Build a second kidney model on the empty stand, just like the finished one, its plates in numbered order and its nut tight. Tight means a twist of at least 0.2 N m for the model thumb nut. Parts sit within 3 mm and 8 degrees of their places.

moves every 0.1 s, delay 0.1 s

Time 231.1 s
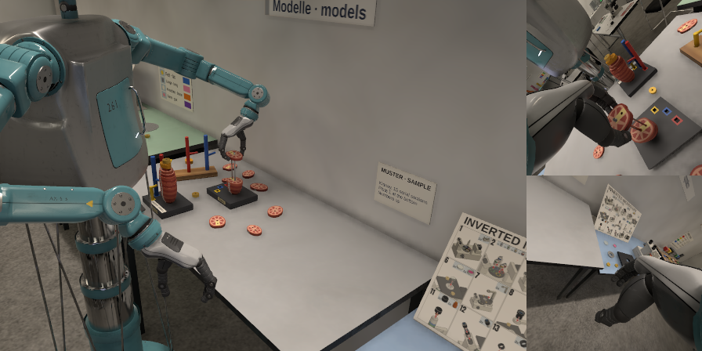C524 R461643430501600500599499490065t515507625i521587626m504587625e373572401 L473643617503600496583500556046t516486624i521425625m504425625e432570649

L500499501495501498500t499485498i499508500m501505499
L500499500495501498500
L500499500496501498500
hold
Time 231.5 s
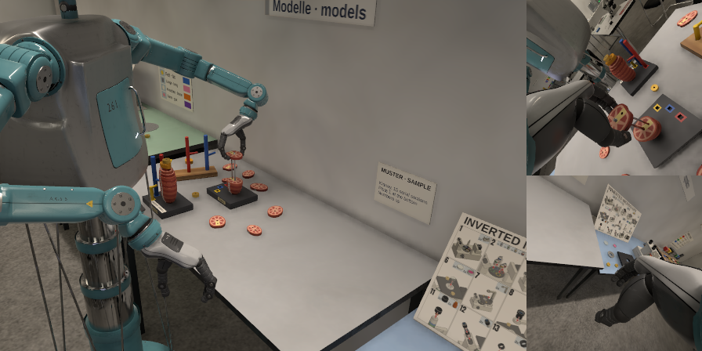C524 R461643430501600500599499490065t515507625i521587626m504587625e373572401 L473643617506599489584501555046t516486624i521424626m505425625e431570650

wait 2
L500500500
L500501500
hold
L500501499
L500502499
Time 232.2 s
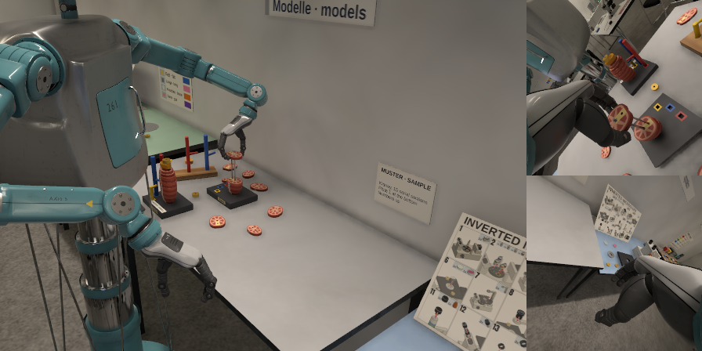C524 R460643430501600500599499490065t515507625i521587626m504587625e373572401 L473643617506599488584501554046t515486624i521424626m505425625e431570650

hold
hold
L500501499
hold
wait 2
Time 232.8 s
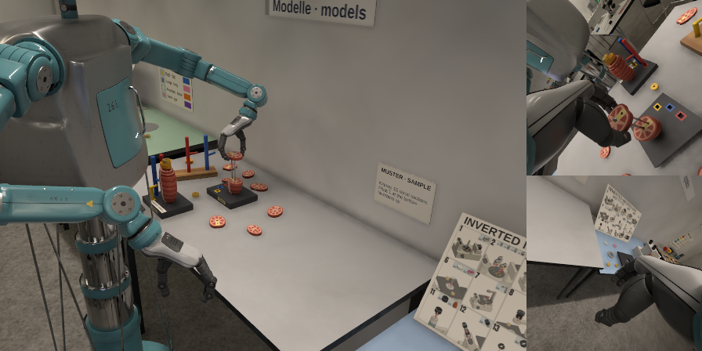C524 R461643430501600500599499490065t515507625i521587626m504587625e373572401 L473644617506599488584501554046t515486624i521425626m505425625e431570650

L500501499
L500502499
L500503499
L500504499
L500504500
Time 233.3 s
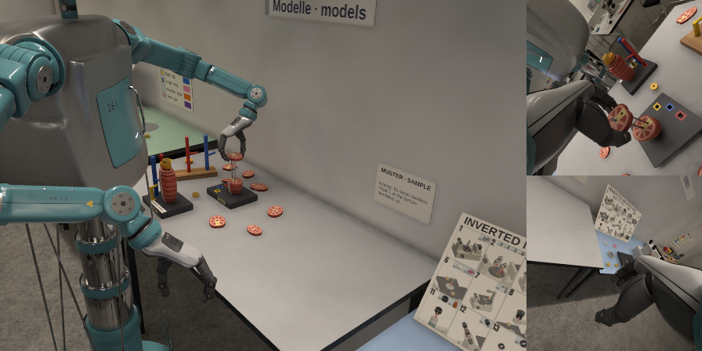C524 R461643430501600500599499490065t515507625i521587626m504587625e373572401 L473645617506599488584501554046t515486624i521425626m505425625e431571650

L500503500
L500503500
L500503500
hold
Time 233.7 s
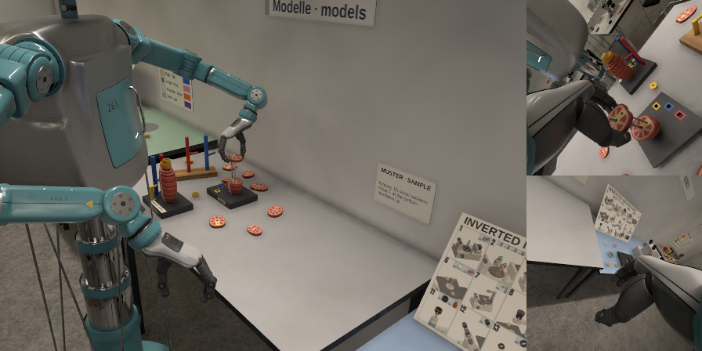C524 R460643430501600500599499490065t515507625i521587626m504587625e373572401 L473646617506599488584501554046t515486624i521424626m505425625e431571650

hold
hold
L500503500
L500506500
L500509500
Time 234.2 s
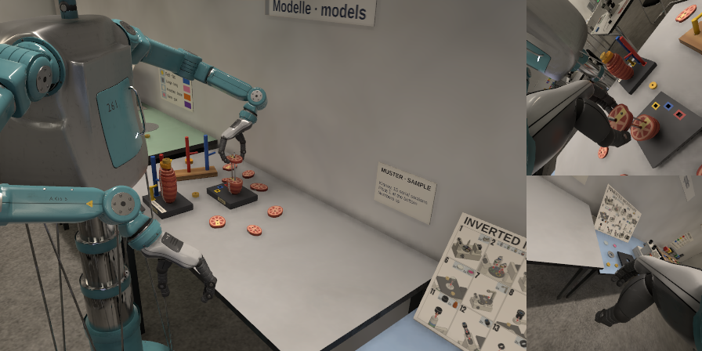C524 R460643430501600500599499490065t515507625i521587626m504587625e373572401 L473647617506599488584501554046t515486624i521424626m505425625e431572649

L500511500
L500513500
L500515499
L500515500
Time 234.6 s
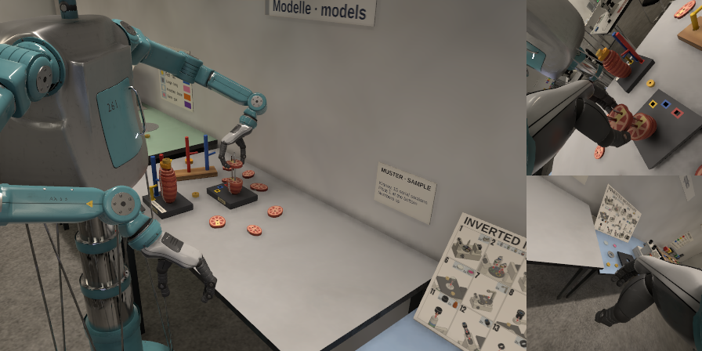C524 R461643430501600500599499490065t515507625i521587626m504587625e373572401 L473652617506599488584501554046t515486624i521424626m505425625e432574648

L500514500
L500510500
L500507500
hold
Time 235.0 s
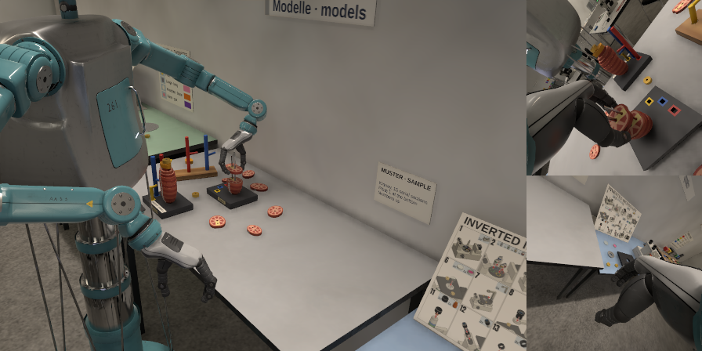C524 R461643430501600500599499490065t515507625i521587626m504587625e373572401 L473657617506599488584501554046t515486624i521424626m505425625e433577645

hold
hold
Lt501492499i500504499m500503499
Lt500499500i500501500m500501500
Lt500501500i500499500m500499500
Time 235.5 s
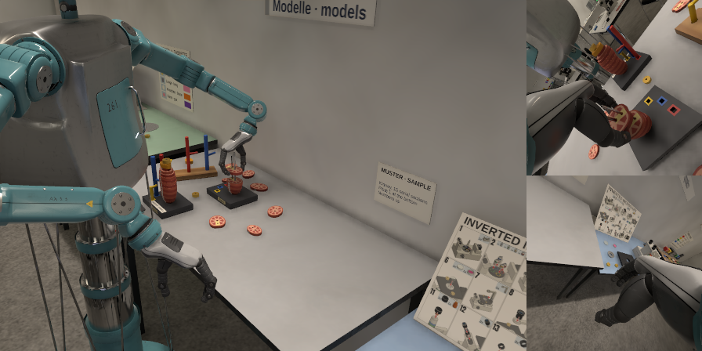C524 R461643430501600500599499490065t515507625i521587626m504587625e373572401 L473657617506599488584501554048t515487624i521424626m505424625e433577645

Lt500501500i500498500m500498500
Lt500502500i500498500m500497500
Lt500502500i500497500m500497500
Lt500508500i500490500m500491500
Lt500507500m500491500
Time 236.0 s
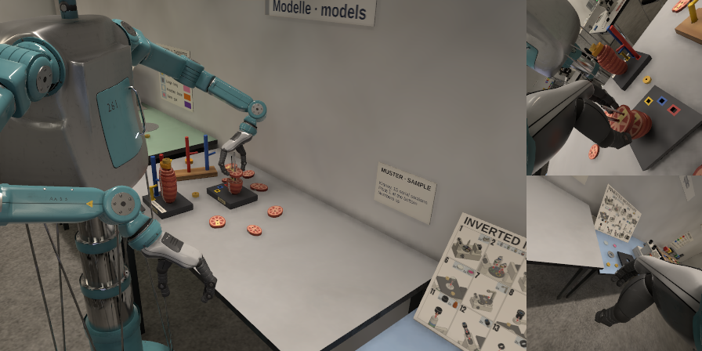C524 R461643430501600500599499490065t515507625i521587626m504587625e373572401 L473657617506599488584501554054t515490624i521421626m505421626e433577645

Lt500504500
Lm499497500
Lt500499500
hold
L500496500
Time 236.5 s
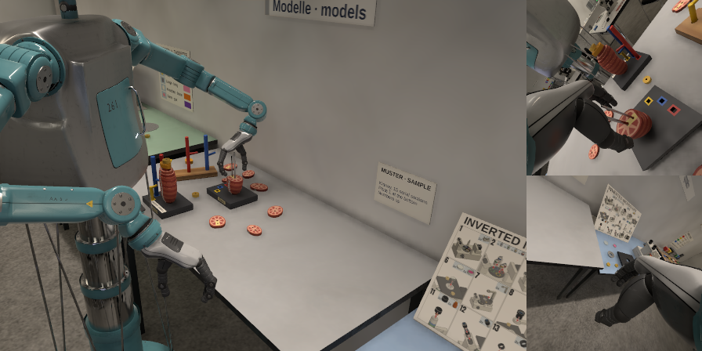C524 R461643430501600500599499490065t515507625i521587626m504587625e373572401 L473657617506599488584501554067t515495624i521412626m504412626e433577645

L501489499501500500500
L501480499502500501500
L501473500502500501500
L500467499503500502500e500483510
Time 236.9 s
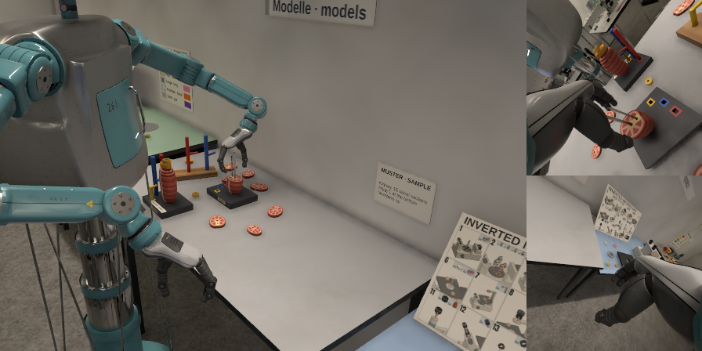C524 R461643430501600500599499490065t515507625i521587626m504587625e373572401 L473651617506599490584501554067t515494624i521412626m504412626e432574648

L500463498504500503500e501482509
L500463498505500503500e501484506
L500467499505500502500
L500474500504499502500
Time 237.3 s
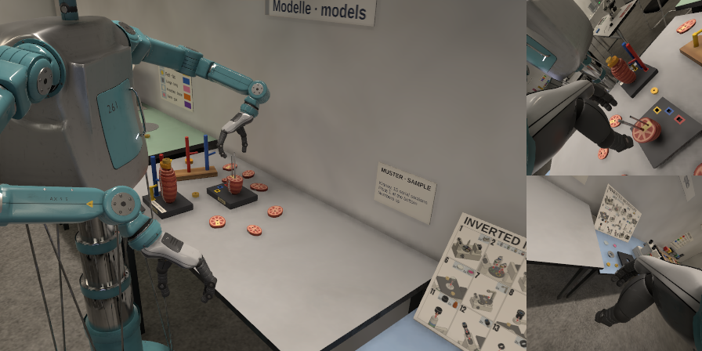C524 R461643430501600500599499490065t515507625i521587626m504587625e373572401 L473636616503600496584500554067t515494624i521412626m504412626e432567651

L500482500503500502500
L500489500
hold
hold
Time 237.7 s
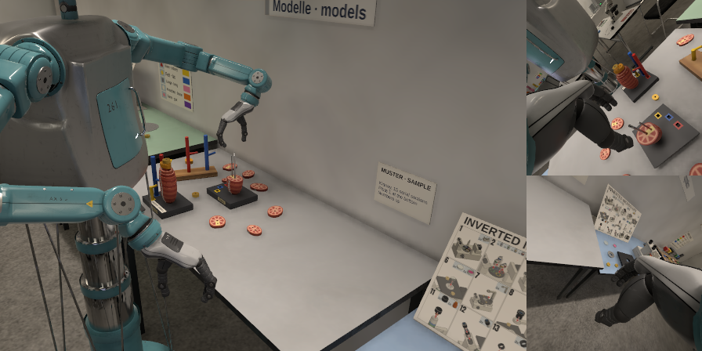C524 R461643430501600500599499490065t515507625i521587626m504587625e373572401 L473629616501600500584499555067t515494624i521412626m504412626e432565651

hold
L500500500
Le498509498
Le496516497
Le496518496
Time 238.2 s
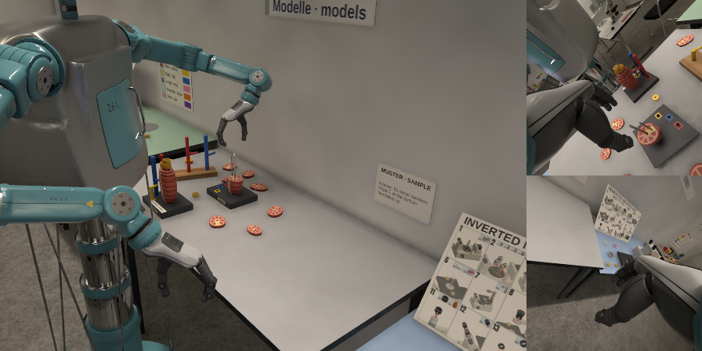C524 R461643430501600500599499490065t515507625i521587626m504587625e373572401 L473629616501600500584499554067t515494624i521412626m504412626e432568651

Le496517495
Le496517494
Le497518493
Le497519492
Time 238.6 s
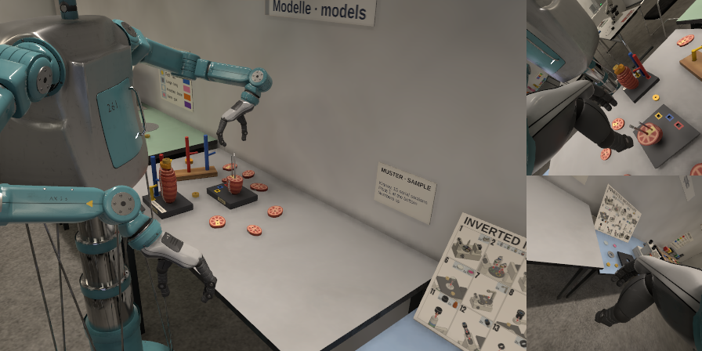C524 R461643430501600500599499490065t515507625i521587626m504587625e373572401 L473629616501600500584499555067t515494624i521412626m504412626e430576648

Le497519491
L500500500500498500500e497516492
L499500501500496500500
L498500502500493500500
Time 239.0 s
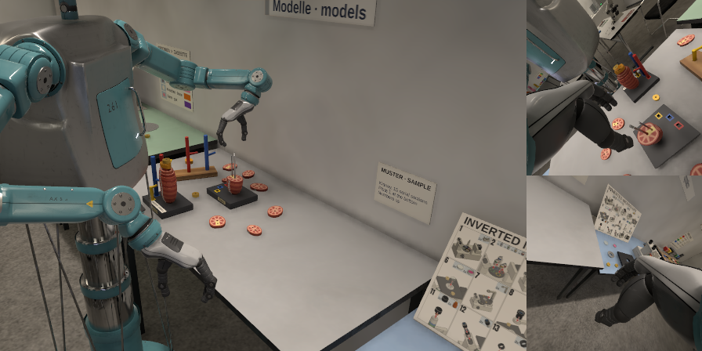C524 R461643430501600500599499490065t515507625i521587626m504587625e373572401 L473629616501600500583500556067t515494624i521412626m504412626e428582646

L496500503500489500500
L495501502500486500500
L495501502500485500500
L494501502500484500500
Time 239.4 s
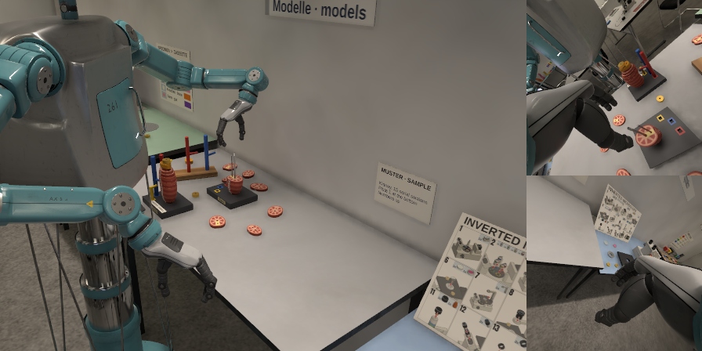C524 R461643430501600500599499490065t515507625i521587626m504587625e373572401 L471629617501600500572499569067t515494624i521412626m504412626e423581649

L494501503500482500500
L494501503500482500500
L495500503500483500500
L495500503499483500500
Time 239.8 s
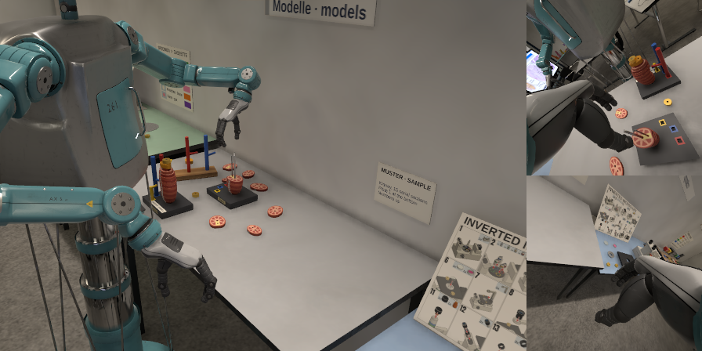C524 R461643430501600500599499490065t515507625i521587626m504587625e373572401 L469630618501600501555499584067t515494624i521412626m504412626e418579653

L494501504499482500500
L493501504500482500500
L493501504500483500500
L494501503500483500500
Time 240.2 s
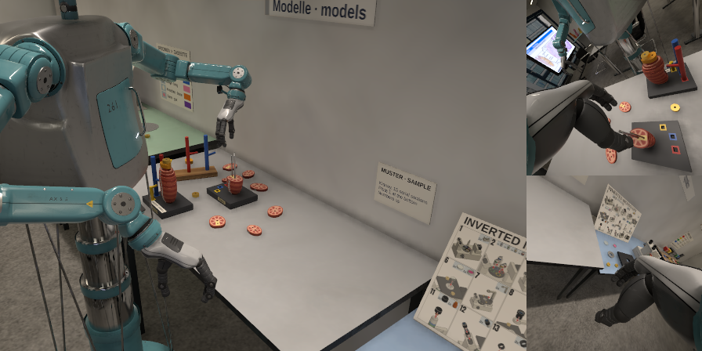C524 R460643430501600500599499490065t515507625i521587626m504587625e373572401 L466630620501600501528499596067t515494624i521412626m504412626e408574659

L494500503500483500500
L493500503499483500500
L493501504499483500500
L494501503500482500500
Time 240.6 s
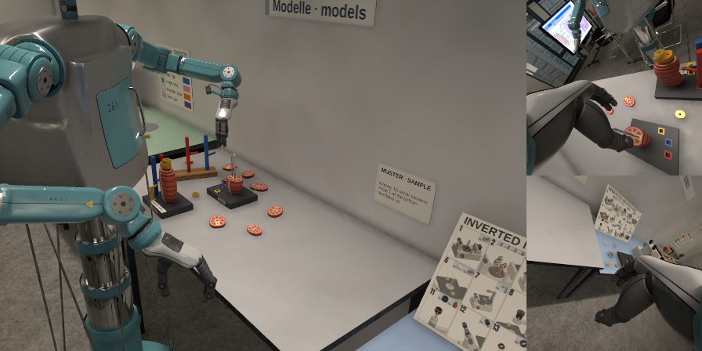C524 R461643430501600500599499490065t515507625i521587626m504587625e373572401 L463630621500600500503500600067t515494624i521412626m504412626e400567662

L494501503500482500500
L494501503500483500500
L494500503500483500500
L492500504500483500500
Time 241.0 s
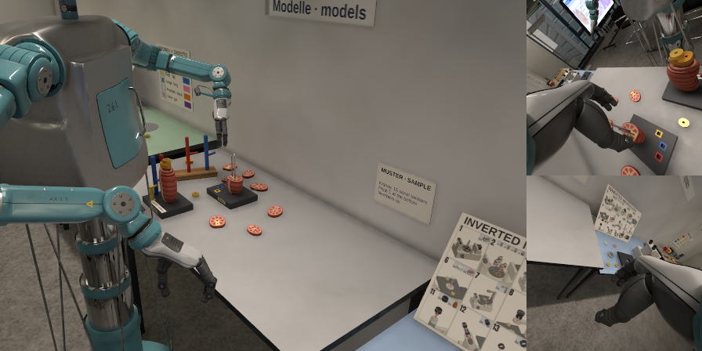C524 R461643430501600500599499490065t515507625i521587626m504587625e373572401 L461630623500600500477500597067t515494624i521412626m504412626e390569662

L490501506500483499500
L486502508500483500500
L481502510500482500500
L475502513500482500500e458503488
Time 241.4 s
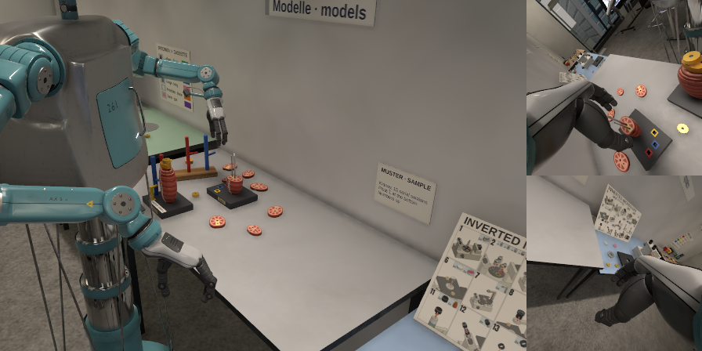C524 R461643430501600500599499490065t515507625i521587626m504587625e373572401 L456631626501600500453500588067t515494624i521412626m504412626e376574658

L469502515500483500500e454498485
L465502517500483500500e452498480
L463502518500483500500
L462502519500483500500
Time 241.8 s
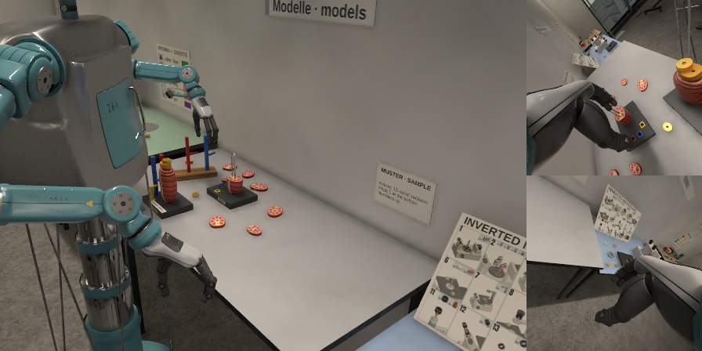C524 R461643430501600500599499490065t515507625i521587626m504587625e373572401 L443632633501600500432500573067t515494624i521412626m504412626e355573650

L461503518500483500500
L461504518500482501500
L462504518500482501500e465500463
L462503519500483500500e470505459
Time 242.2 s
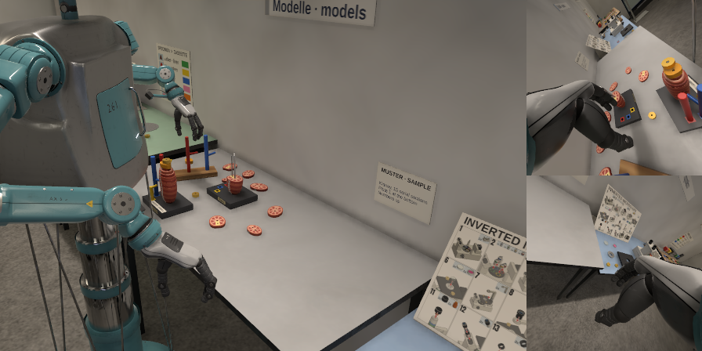C524 R460643430501600500599499490065t515507625i521587626m504587625e373572401 L426633640501600500415500553067t515494624i521412626m504412626e338573635

L462503519500483500500e475506458
L462502519500483500500e480505460
L462502519500483500500e483503463
L461503519500483501500e487502466
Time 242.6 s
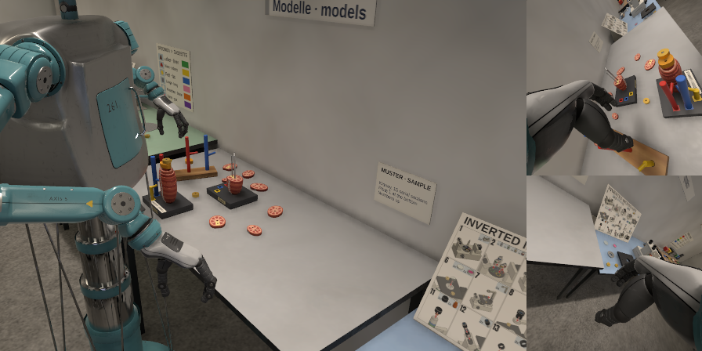C524 R460643430501600500599499490065t515507625i521587626m504587625e373572401 L410634649501600500405501530067t515494624i521412626m504412626e328575618

L460506520500482501500e492507466
L461511520500483500500e497514467
L461518517500484500500e499513472
L462524515500486500500e498503481
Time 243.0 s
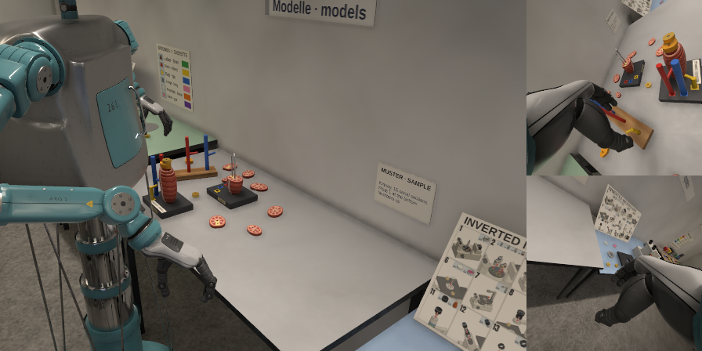C524 R460643430501600500599499490065t515507625i521587626m504587625e373572401 L393637657501600500400501505067t515494624i521412626m504412626e326579604

L464529513500487500500e496496490
L466533512500488500500e496494498
L469535511501489500500e500502499
L473536510501491501500
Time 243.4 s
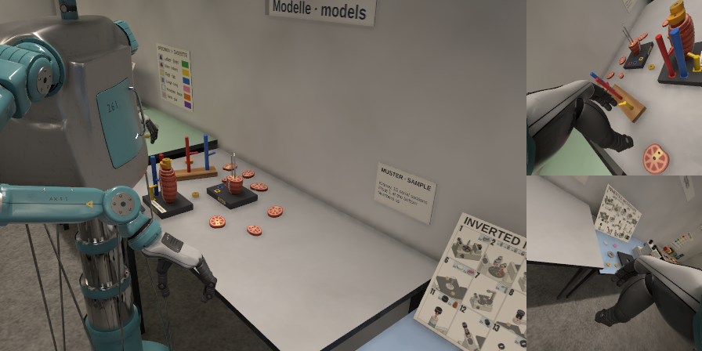C524 R460643430501600500599499490065t515507625i521587626m504587625e373572401 L378650662502600500401502486067t515494624i521412626m504412626e325578602

L477539509500492501500
L483541507500494500500
L490540504e518526501
L496536501
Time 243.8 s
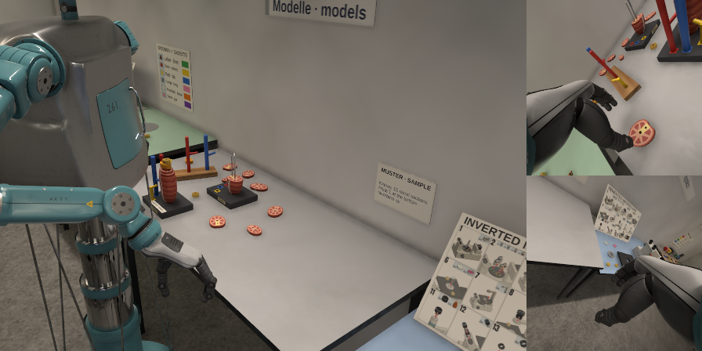C524 R460643430501600500599499490065t515507625i521587626m504587625e373572401 L369667666502600500403502476067t515494624i521412626m504412626e331588602

L500529499
R500500500 L501522499
L501513499500499501500
L500506499
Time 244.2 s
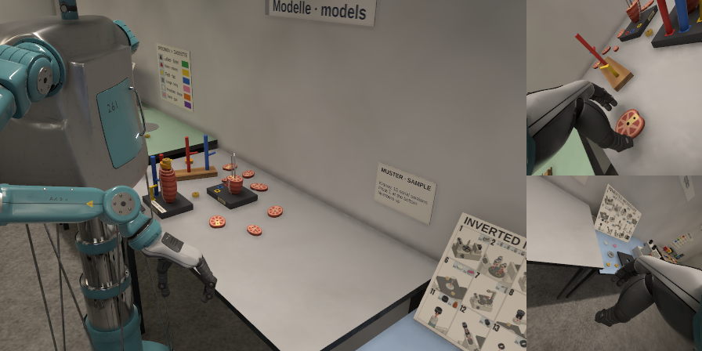C524 R461643430501600500599499490065t515507625i521587626m504587625e373572401 L369678666502600500403502476067t515494624i521412626m504412626e336594604

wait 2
L500500500
hold
L500501499t500498500i500502500m500502500
L501504498500501500500t501496500i500501500
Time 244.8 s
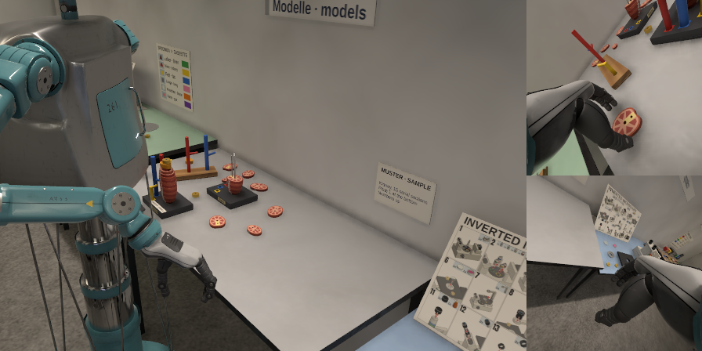C524 R460643430501600500599499490065t515507625i521587626m504587625e373572401 L369679665501600500403501475067t515494624i521412626m504412626e336594603

L501506497t500498500i500499500
L501506498t500498500i500499500
L500506499t500501500i500501500
L500507499
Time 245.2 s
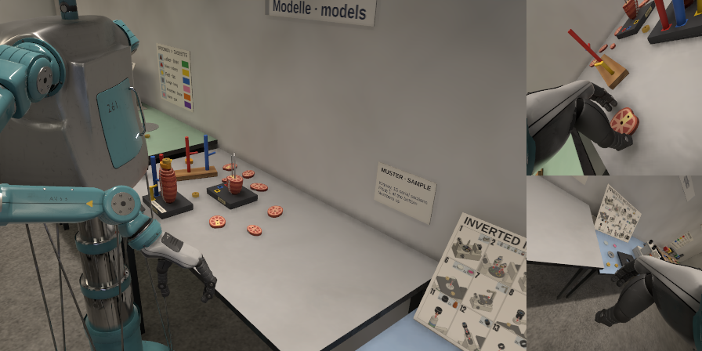C524 R461643430501600500599499490065t515507625i521587626m504587625e373572401 L369682664501600500403501476063t515491624i521412626m504414626e337595603

L500507499
L500505500
hold
L499502500
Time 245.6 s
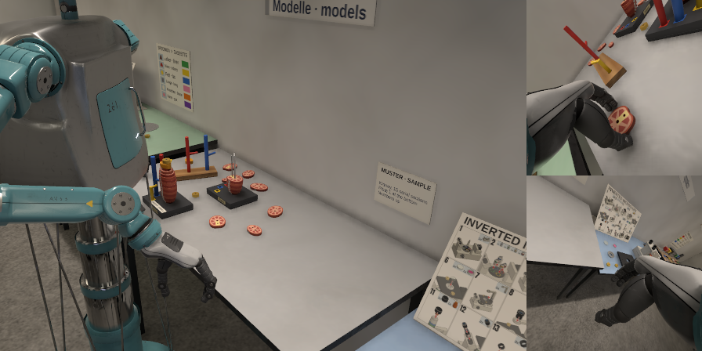C524 R461643430501600500599499490065t515507625i521587626m504587625e373572401 L369684664501600500403501476063t515492624i521414626m504414626e338596604

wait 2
Lt500495500i500503500m500505500
hold
Lm500505500
Lt500495500i500503500m500505500
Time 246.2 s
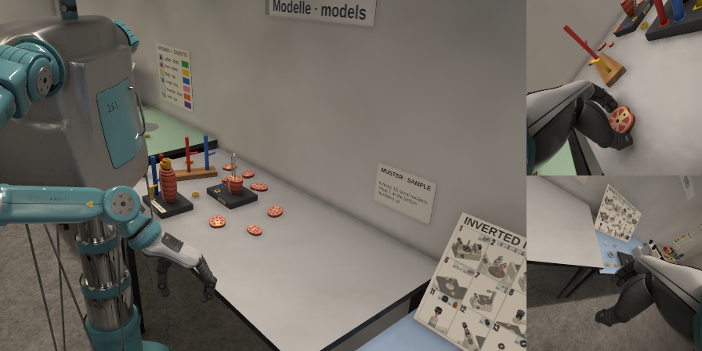C524 R460643430501600500599499490065t515507625i521587626m504587625e373572401 L369684664501600500403501476059t516491624i521416626m504418626e338596604

Li500503500m500505500
Lt500495500i500504500m500505500
Lt500495500i500505500m500505500
Li500505500m500505500
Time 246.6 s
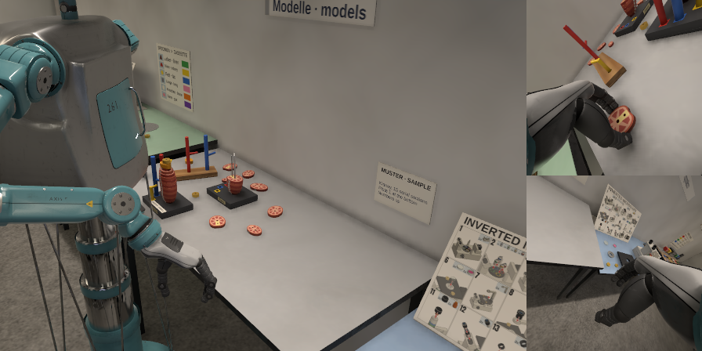C524 R460643430501600500599499490065t515507625i521587626m504587625e373572401 L369684664501600500403501476052t515489624i521421626m504424626e338596604

Lt500499500i500506500m500501500
Li500507500
Lt500496500i500503499m500502499
Lt500490499i500505498m500503499
Lt500485499i500507498m500505499
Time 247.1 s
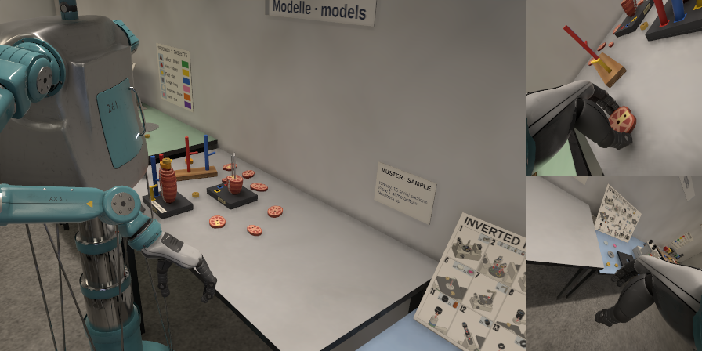C524 R461643430501600500599499490065t515507625i521587626m504587625e373572401 L369684664501600500403501476050t515490624i521425626m504425625e339596604

Lt501484499i500508499
hold
Li500509499
Lm500505499
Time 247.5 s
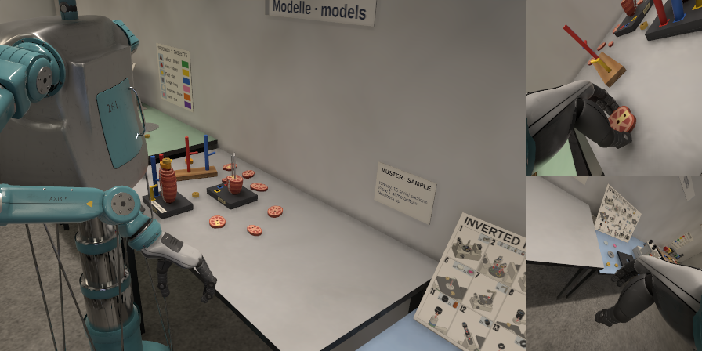C524 R460643430501600500599499490065t515507625i521587626m504587625e373572401 L369684664501600500403501476048t515488624i521425625m504426625e338596604

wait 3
L501501499
L501500500
L501499500
L501497501
L500495501
L500493500
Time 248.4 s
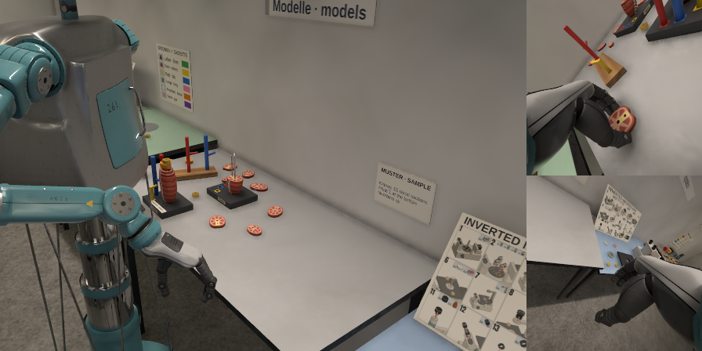C524 R461643430501600500599499490065t515507625i521587626m504587625e373572401 L369683664501600500403501476047t515488625i522426626m504426625e338595604

L500493500
L500496500
hold
hold
